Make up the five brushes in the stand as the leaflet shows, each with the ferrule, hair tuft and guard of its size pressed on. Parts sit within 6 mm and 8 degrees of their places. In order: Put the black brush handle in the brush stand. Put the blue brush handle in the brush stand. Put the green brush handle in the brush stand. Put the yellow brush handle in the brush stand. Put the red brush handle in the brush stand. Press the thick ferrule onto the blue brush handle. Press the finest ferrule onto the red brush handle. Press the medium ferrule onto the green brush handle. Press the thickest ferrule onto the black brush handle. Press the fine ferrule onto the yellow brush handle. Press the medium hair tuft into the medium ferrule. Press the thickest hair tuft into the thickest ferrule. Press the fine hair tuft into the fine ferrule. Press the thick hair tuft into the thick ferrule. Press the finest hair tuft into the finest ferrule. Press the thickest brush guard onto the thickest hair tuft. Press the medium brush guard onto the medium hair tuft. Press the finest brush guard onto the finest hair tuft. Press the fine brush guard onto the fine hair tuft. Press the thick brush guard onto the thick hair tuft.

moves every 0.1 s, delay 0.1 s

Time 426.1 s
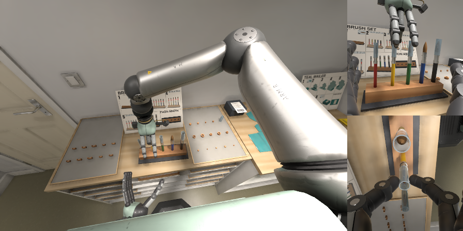C548 R471628326498600497515497401012t500483644i523590639m500513647r477590638e540528326 L469636282519469593598500480126t500576645i523426647m500426647r477426647e464601158 E492548

Rt500505499i500496502m500492497r500495503
R501502499i500494504m500491497r500495503
R501503498t500506498i500493504m500491497r500494503
Rt500506498i500493503m500490497r500494503
R501499499i500496502r500494503
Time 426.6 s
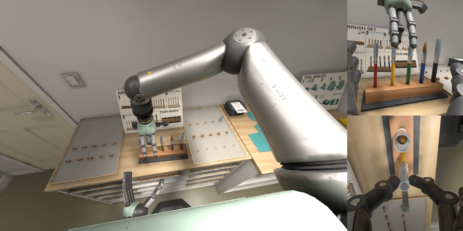C548 R471629326498600497515497401011t500484644i523584642m500512646r477585642e540528326 L469636282519469593598500480126t500576645i523426647m500426647r477426647e464602158 E492548

Ri500496502m500490496r500495502
hold
hold
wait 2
Rt500505498m500492497
R501499500t500502499m500497499
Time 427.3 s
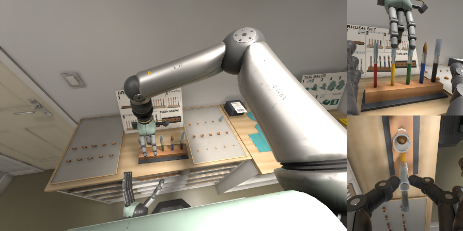C548 R471628326498600497515497401010t500484644i523578645m500512646r477578645e540528326 L469636282519469593598500480126t500576645i523426647m500426647r477426647e464602158 E492548

Rt500499500m500501500
R501499499
Rt500499500
Rt500499500m500501500
Rt500497500i500502499m500503500r500502499
Rt500492500i500508496m500509500r500508496
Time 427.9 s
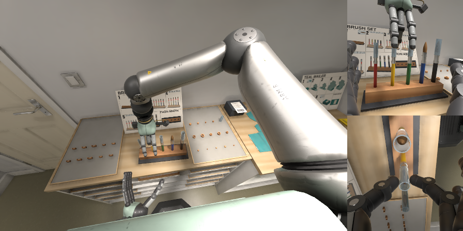C548 R471628326498600497515497401015t500482644i523578645m500514647r477578645e541528325 L469636282519469593598500480126t500576645i523426647m500426647r477426647e464601158 E492548

Rt500491501i500514492m500509500r500516491
Rt500494501i500515491r500515491
Rt500498500i500513491r500512492
Ri500511492r500509494
Rt500499500i500508494m500502500
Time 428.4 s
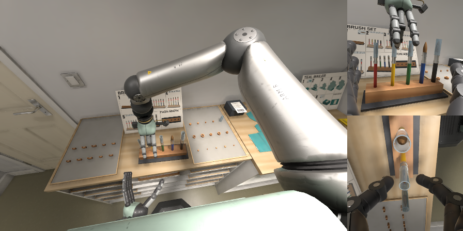C548 R471628326498600497515497401031t500475645i523596635m500523647r477595635e541528325 L469636282519469593598500480126t500576645i523426647m500426647r477426647e464601158 E492548

R501498499t500497500i500505496m500503500r500505496
R501497499r500503497
R501493499
R502489499
R503484499
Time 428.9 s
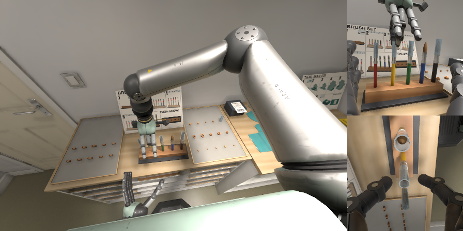C548 R471626326498600497515497401036t500472645i523602630m500526647r477602629e541527325 L469636282519469593598500480126t500576645i523426647m500426647r477426647e464601158 E492548

R507480500501500500500
R523476505502500499500
R540476511503500499500
R546485516
R546495519
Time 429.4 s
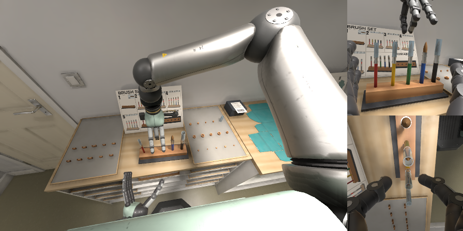C548 R483615330499600500515500401037t500472645i523602630m500526647r477602629e551520324 L470636282519469593598500480126t500576645i523426647m500426647r477426647e464602158 E492548

R543500522500500499500e536497498
R541501525
R540499526
R542497527
R543497527
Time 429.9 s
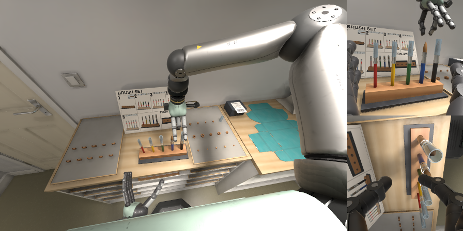C548 R506615343500600500515500401037t500472645i523602630m500526647r477602629e572519323 L469636282519469593598500480126t500576645i523426647m500426647r477426647e464602158 E492548

R543498526e528499492
R543500525
R542501523
R543504522
R545507522e522505493
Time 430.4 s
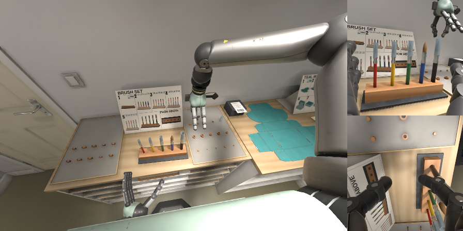C548 R530615357499600500515500401037t500472645i523602630m500526647r477602629e587520319 L469636282519469593598500480126t500576645i523426647m500426647r477426647e464602158 E492548

R546511522
R545513522
R545515522
R544516522
R544518521
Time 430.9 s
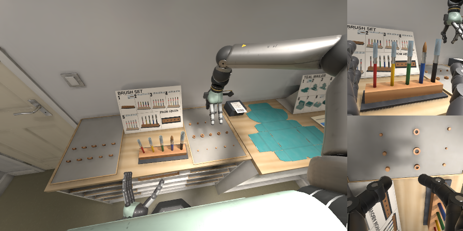C548 R555623370499600500515500401037t500472645i523602630m500526647r477602629e598525316 L469636282519469593598500480126t500576645i523426647m500426647r477426647e463602158 E492548

R542519520e510518500
R540520520
R537522519e505523504
R533523518
R531527519e496525507
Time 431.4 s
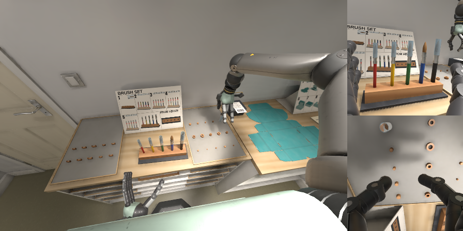C548 R577635382499600500515500401037t500472645i523602630m500526647r477602629e602535317 L469636282519469593598500480126t500576645i523426647m500426647r477426647e463602158 E492548

R527532520
R525536519e486535512
R517535515
R510533508
R503525503
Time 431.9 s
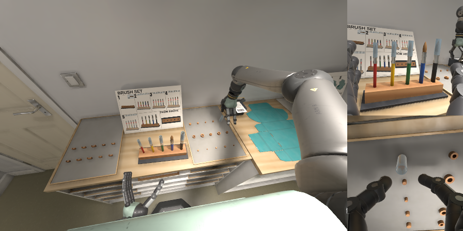C548 R590653391500600499515499401037t500472645i523602630m500526647r477602629e596550322 L469636281519469593598500480126t500576645i523426647m500426647r477426647e463601158 E492548

R499517500
R499511499
R499506499
R499503499
hold
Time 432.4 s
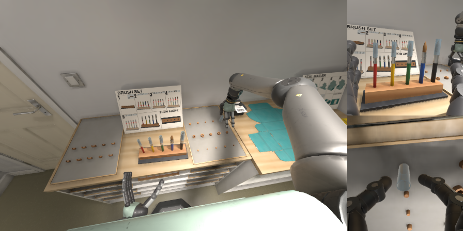C548 R591661392500600500515500401037t500472645i523602630m500526647r477602629e593557324 L469636281519469593598500480126t500576645i523426647m500426647r477426647e463601158 E492548

hold
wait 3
R497498498
hold
hold
hold
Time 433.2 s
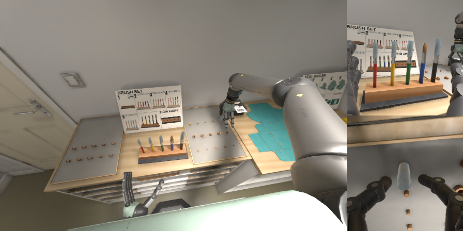C548 R590661392500600500515500401037t500472645i523602630m500526647r477602629e593557324 L469636281519469593598500480126t500576645i523426647m500426647r477426647e463601158 E492548

R500498499
R500497500
R499496500
R499497500
hold
R500498499
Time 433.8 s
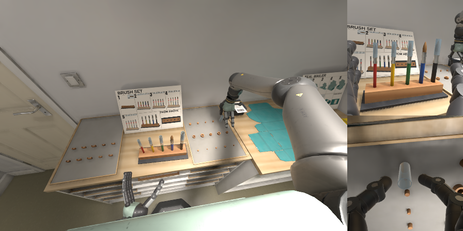C548 R590660392500600500515500401037t500472645i523602630m500526647r477602629e592557324 L469636281519469593598500480126t500576645i523426647m500426647r477426647e463601158 E492548

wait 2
Rt500501500m500498500
Rt500505500m500495500
Rm500495500
Rm500495500
Rt500504500m500495500
Rt500504500m500495500
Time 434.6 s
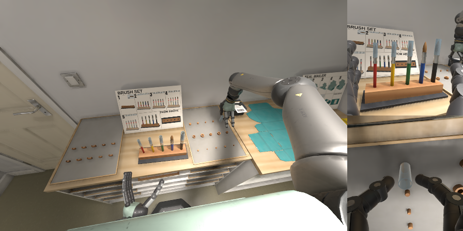C548 R591660393500600500515500401028t500476645i523602630m500522647r477602629e592557324 L469636281519469593598500480126t500576645i523426647m500426647r477426647e463601158 E492548

Rt500504500m500495500
Rt500504500m500495500
Rt500504500m500495500
Rt500499500m500499499
Rt500502499i500499500m500494498r500499502
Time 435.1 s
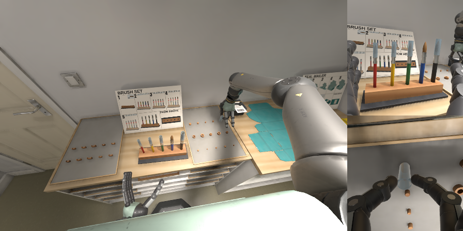C548 R591660393500600500515500401018t500481645i523602630m500516647r477602629e592557324 L469636281519469593598500480126t500576645i523426647m500426647r477426647e463601158 E492548

Rt500505498i500496503m500491496r500495504
R499499499i500494505m500492497r500494505
Rt500506498i500494505r500492507
Ri500494505r500496503
Ri500493505r500497502
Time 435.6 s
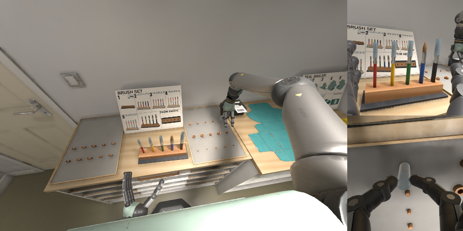C548 R591660393500600500515500401016t500481644i523597634m500514646r477594636e592557324 L469636281519469593598500480126t500576645i523426647m500426647r477426647e463601158 E492548

Ri500493504
Ri500494504r500497502
Ri500494504r500496502
Ri500493504
Ri500496502r500497502
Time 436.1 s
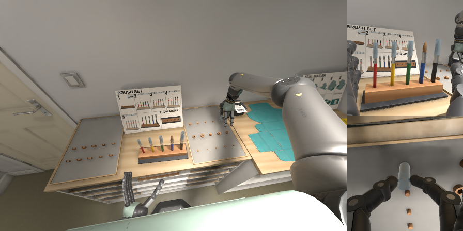C548 R591660393500600500515500401015t500481644i523588640m500514646r477589639e592557324 L469636281519469593598500480126t500576645i523426647m500426647r477426647e463601158 E492548

Rr500495503
Ri500498501
Rr500498501
Rr500499500
hold
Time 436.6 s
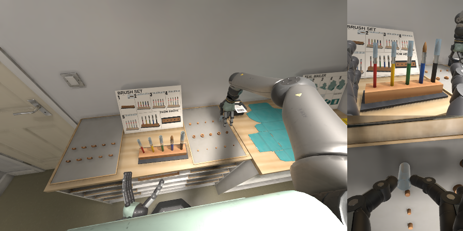C548 R591660393500600500515500401015t500481644i523582644m500514646r477583643e592557324 L469636281519469593598500480126t500576645i523426647m500426647r477426647e463601158 E492548

Ri500499500r500498501
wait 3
R499497499
R499494499
R499491499
R499488498
R498484496
